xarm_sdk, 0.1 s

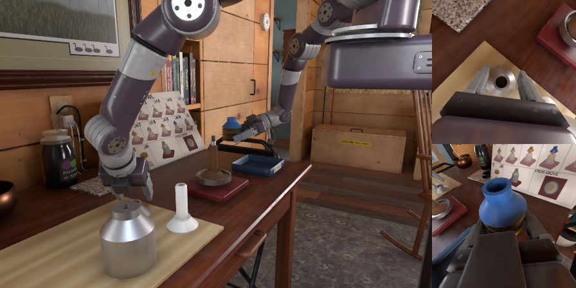R 547 -263 861, 66 65 -37, 71 -71 0, 79. L 536 275 817, 31 -53 -79, -87 -50 0, 62. Base. Camera 12 752 1103, 50 -83 -23, -86 -52 -1
right.set_servo_cartesian([546.8, -263.1, 860.8, -179.9, -68.0, 44.7])
right.set_gripper_position(714)
left.set_servo_cartesian([536.5, 274.7, 816.7, -179.8, -38.0, -60.2])
left.set_gripper_position(559)
base.move(0.0, 0.0, 0.0)

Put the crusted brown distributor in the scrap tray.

right.set_servo_cartesian([546.8, -263.3, 861.2, -179.8, -68.2, 44.7])
right.set_gripper_position(615)
left.set_servo_cartesian([531.1, 246.9, 841.7, -179.9, -38.0, -60.2])
left.set_gripper_position(586)
base.move(0.1, -0.1, 0.0)
